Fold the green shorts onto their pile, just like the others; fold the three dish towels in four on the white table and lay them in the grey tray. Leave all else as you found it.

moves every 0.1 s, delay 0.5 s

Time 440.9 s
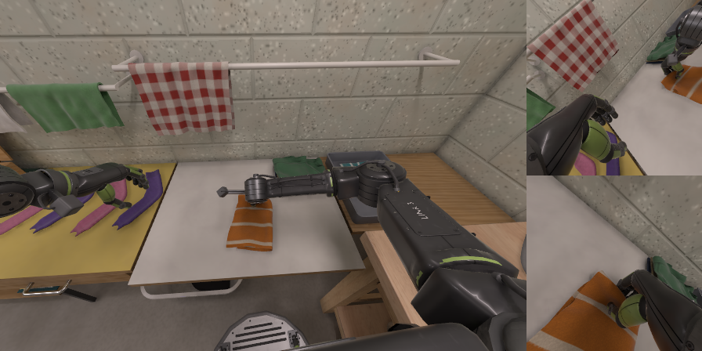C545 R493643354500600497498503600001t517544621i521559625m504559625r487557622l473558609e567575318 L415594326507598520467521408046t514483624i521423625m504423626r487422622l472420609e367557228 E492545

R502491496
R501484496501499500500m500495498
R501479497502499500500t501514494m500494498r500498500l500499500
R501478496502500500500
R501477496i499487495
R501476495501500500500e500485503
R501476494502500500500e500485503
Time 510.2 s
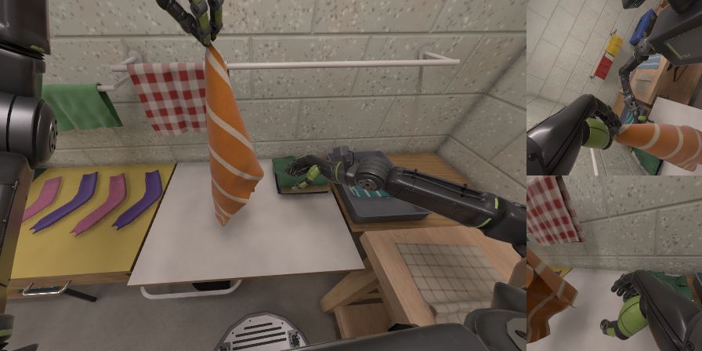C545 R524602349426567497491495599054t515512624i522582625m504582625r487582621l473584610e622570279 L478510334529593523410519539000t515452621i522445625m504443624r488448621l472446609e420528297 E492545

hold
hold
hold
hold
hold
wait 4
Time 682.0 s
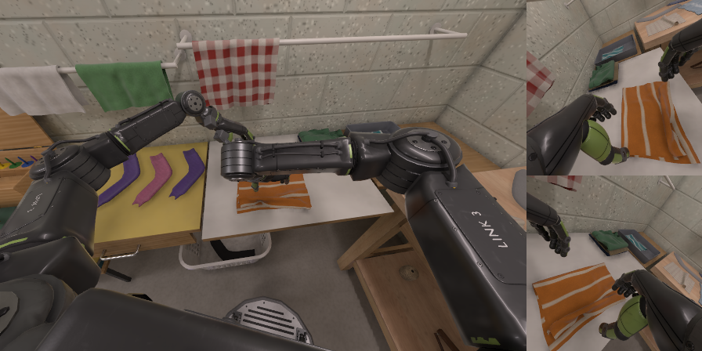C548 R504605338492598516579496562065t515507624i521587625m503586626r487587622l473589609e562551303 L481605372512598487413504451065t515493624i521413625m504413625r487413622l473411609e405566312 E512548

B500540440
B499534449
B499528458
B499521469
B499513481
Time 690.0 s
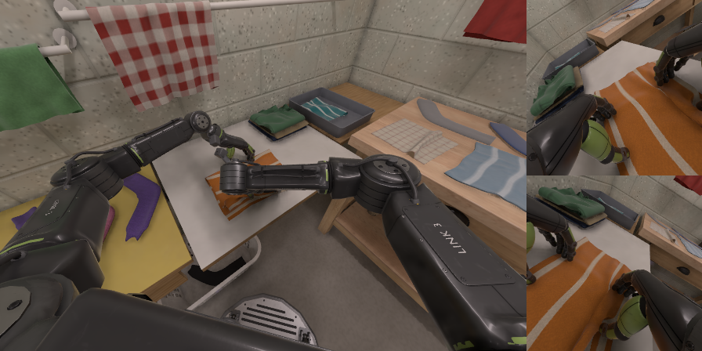C548 R500621343491598518580496560065t515507624i521587625m504587625r487587621l473589609e557564303 L481622374511598485412502452065t515493625i521413625m504413625r487413622l473411609e408574312 E512548

Lm500503500r500504500l500503500
Rt501500500r499500500 Lt499498500
Lt500499500
Ri500501500
Ri500501500 Lm500501501r500501500
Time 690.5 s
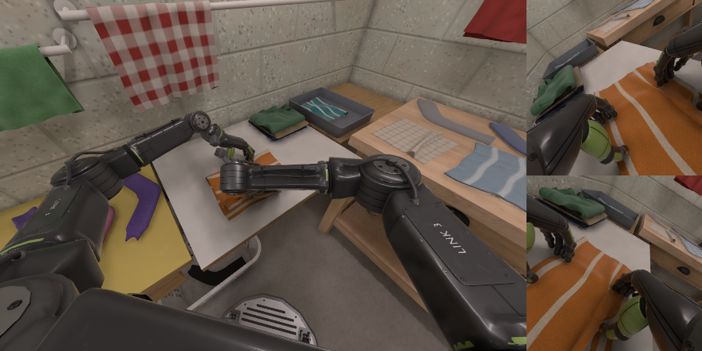C548 R500621343491598518580496560065t515507624i521587625m504587625r488587621l473589609e557564303 L481622374511598485412502452058t516490625i521419625m504415625r488420622l473419609e408574312 E512548

Rt501501501 Lt500499500i500498500m500500501r500497500l500496500
Lt500498500r500495500l500495500
Lr500495500l500495500
Rt500504500i500497500m500499500r500494500l500494500 Lt500495500i500503500m500501500r500503500l500503500
Rt501512499i500493500m500497499 Lt500487499i500507500m500503500
R501502499t501519498i500490500m500495499 Lt501480497i500511499m500505499
Rt501521497i500489499m500493499r500496500l500498500 Lt501479497i500511499m500507500r500504500l500503500
Rt500517497i500489499m500491500r500493500l500494500 Lt501483497i500510499m500509500r500506500l500506500
R500502498t500506499m500491500r500491500l500492500 L499503497t500493499m500508500r500507500l500507500
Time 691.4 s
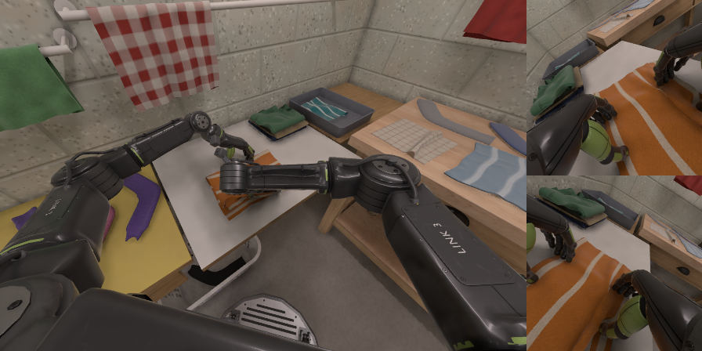C548 R500621343491598518580496560065t515507625i521587625m504587625r487587621l473589609e557564303 L481622374511598485412503452058t515491624i521418625m504417625r488419622l473416609e408574312 E512548

Rt500500501i500497500m500494500l499495500 Li500504500m500507500r500508500l500507500
Rt499492502i500502501m500499501r500498500l499500500 L499504497t499502501m500505500r500507500l500506500
R500502499t499489502i500504501r500501500l500502500 Lt499503501
Rt499489502i500505501l500502500 L499504498499500500500t499506502i500497501m500500501r500500501l500499500
R500502499500500500500t500495501i500501500m500498501r500499501l500499500 Lt499509502i500495501m499500501r500497500l500497500
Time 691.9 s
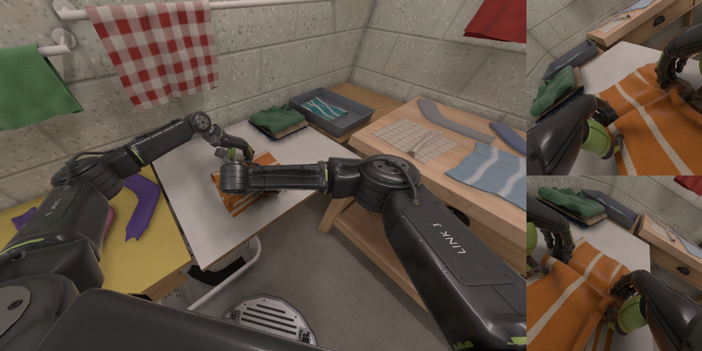C548 R500622343492598518580496560033t516529622i521574625m504580624r488580621l473581609e556564302 L481622374512598485412503452026t517468622i521431624m504423624r488425621l473423610e408574312 E512548

Lt499509503i500496501m499500502r499496500
Rt500503500i500498500m500500501r500495500l500494500 L500505498t500502501i500501500m500499501r499502500l500504500
Rt501511498i500494499m500498499r500495500 L500505498500500501500t500492499i500506499m500501500
R500503499500500500500t501519496i500491499m500496499 Lt501484496i500510498m500503499r500505500
Rt501520495i500490498m500495499r500497500l500498500 Lt501481494i500510497m500504499l500502500
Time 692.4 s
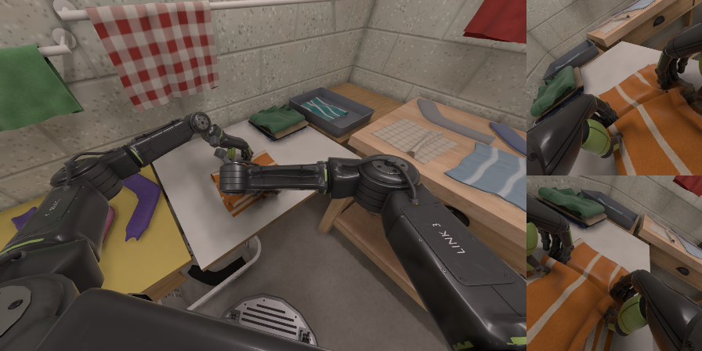C548 R500622343492598518580495560039t515521624i521574625m504576625r488575621l472578609e556564302 L481622374512598485412504452021t516468622i521435625m504431624r488433621l473431610e408574311 E512548

R500502498i500492498m500495499r500496500l500497500 L499504498499500500500m500504499r500503500l500502500
Rt501508498i500494499m500495500r500495500l500496500 L499504497i499505499m500503500r500503501l500503500
R500502498501500500500t500505499i500496500m500495500r500494500l500496500 L499504497499500500500t501495499
Ri500497500m500496500l500496500 Lm500502500
Rt500504499i499496499m500495500r500495500l500496500 L499505497499500500500t501493498i500505499m500503500r500502500l500502500
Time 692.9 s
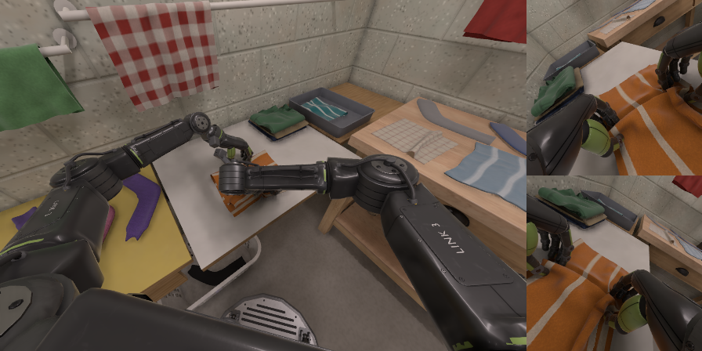C548 R500622343493598518580495560031t516527624i521570625m504574625r488572621l472572609e556564303 L481622374512598486412504452022t516470624i521435625m504431624r487434621l473433610e407574311 E512548

Rt500505499i499495499r500495500l500496500 Li500506499m500503500r500503500
R500502499500500500500m500496500 L499505497499500500500t501493498l500502500
R499503499501500500500t501505499i500494499r499496500l500498500 Lt501492497i500507498m500502500l500502500
R499502498501500500500t501506498m500497500r499496501l500498500 L499504498499500500500i500508498m500502500r500502501
Rt501507497i500493498r500496500l500497500 Lt501491497m500503500l500502500
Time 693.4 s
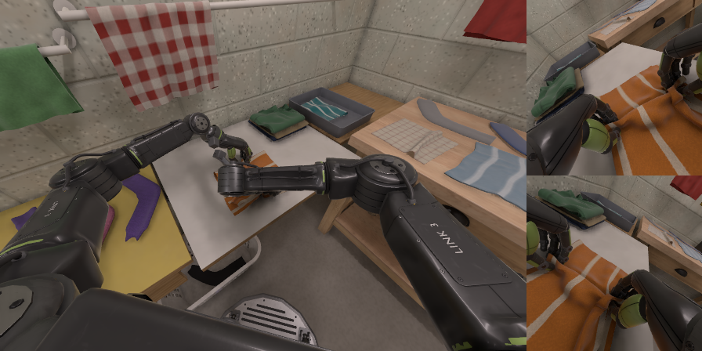C548 R500622343494598519580493560005t517544620i521560624m504567624r488567621l472568609e555564302 L481622374513598486412505452004t516458620i520441624m504436624r487438621l472436610e407574311 E512548

R500503498500500500500i500492498m500497499r500498500 Lr500502500
Rt501508497r500498499l500498500 Lt501490496i499508497m500503499r500502500l500502500
R499502498501500500500 Lt501489496i499509497r500502500
R499502498501500499500m500498500r500499500l500499500 Lr500502500
Ri499492497l500499500
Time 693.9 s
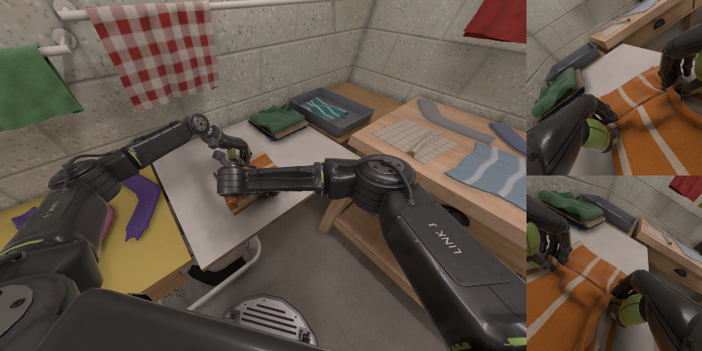C548 R500622343496598520580491560001t516545621i521559624m504562624r487561621l472562609e555564303 L481622374515598487412507452003t516457621i521442624m504438624r487441621l472439610e407575311 E512548

Rt501509497i499491497 Lm500503499
R501503499m500497499l500499500
Li500510497l500501500
Ri500490497l500499500
R500502499t501509496 Lr500502500
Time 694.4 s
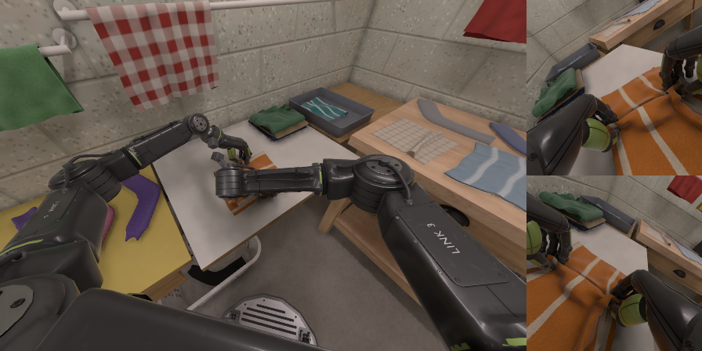C548 R500622343497598521580489560000t516545621i521559625m504560624r487559620l472560609e554564302 L481622374515598487412507452002t516457621i520442625m504439624r487443621l472442610e407575311 E512548

Lm500503499
hold
Lm500503499
Lt500488495
hold
R501501499499500502500t501512495i499489496m500496499 L498503498500499500500t501486494i499511496m500504499
R501498499498500503500e505505500 L498500498501499499500
R501495499497500504500e507505500 L498497498501499498500
R501492499497500505500i499488496l500499500e508502500 L499493498502500497500t501485494i499512496l500501500
R502489500497500505500t500509496i499490496 L499490498503500496500r500501500
R503488499497500504500t500503499i499493498m500500501 L500488498503499496500m501504499
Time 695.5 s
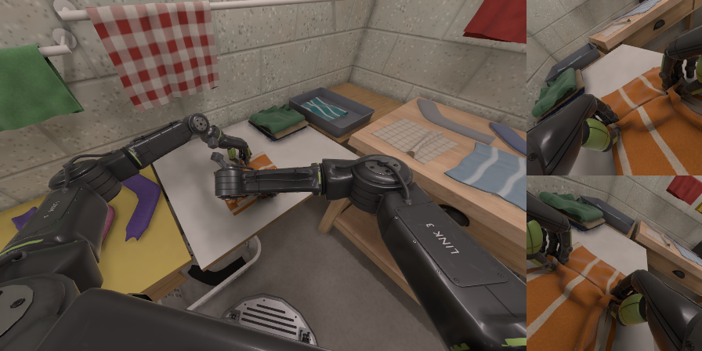C548 R500622343498598522580489560000t517545621i521559625m504560624r488559620l473558609e553564303 L481622374515598487412507452001t517457622i521442625m504440624r487444621l472443610e407575311 E512548

R502487499497500504500t500501500i500494498m500501501 L500487498503499496500i500513495r500501500
R502487499497500503500 L500486499503499496500t501485493m501505498r500501500l500501500
R502486500497500502500l500499500 L500486499503499496500
R501485499t500503499 L500485498503499496500
R501485499499501500500e499489501 L500484498503499497500
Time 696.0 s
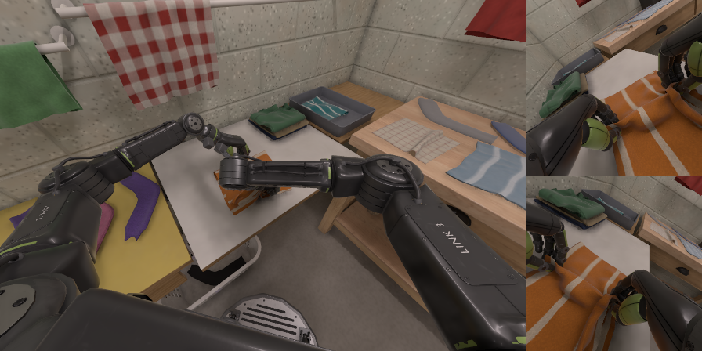C548 R500618343491598516580497560000t516546621i521559625m504557623r488559621l473557609e557564302 L480619373520598490413513452001t516457622i520442625m504441624r487445621l472443610e404575308 E512548

R500483498498501500500e499485501 L499484498503499498500
R501482499e499484501 L500482499504499498500
R501482499499501500500e498480501 L500482499504499498500
R501483499498501499500e497480501 L500482498504498498500e497498499
R500483499e496481500 L500482498503498499500e495494498
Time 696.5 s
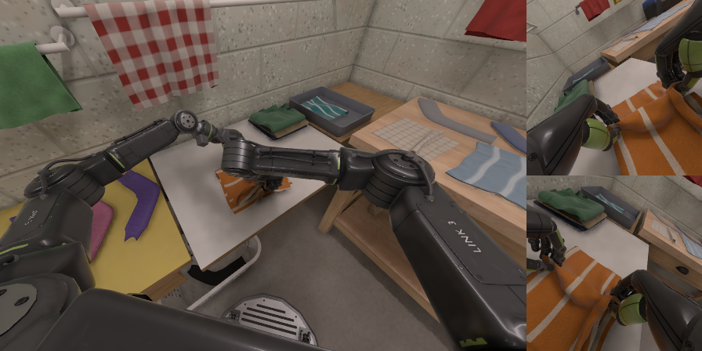C548 R500611343486598511580504560000t516544622i521559625m504558624r488559621l473556609e560561302 L480611373527596497416522451000t517457622i521442625m505441624r487446621l472445610e400574306 E512548

R501483499499500499500e498479499 L500483498503499500500
R501483499499500499500e496481499 L500483499503498500500
R501484499498500499500e496487499 L501484498503498499500
R501485499e498491499 L501485498503498500500
R501485499499500499500e497491499 L501486498
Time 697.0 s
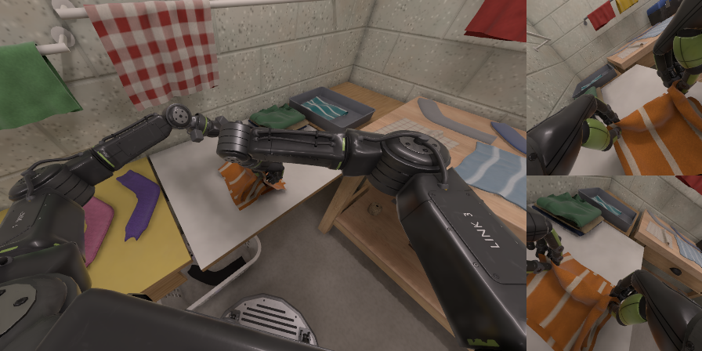C548 R500603342487599509581506558000t515544622i521558625m504558624r488559621l473556609e559552303 L480604373531595503418528451000t517457622i522442625m505441624r487446621l472445610e397572304 E512548

R501486499499500499500e495489499 L500486499502499500500
R500488499e496487498 L500487499502498500500
R500489499499500499500e497486497 L501488498502498501500
R501491499e497490498 L501492498
L501495499
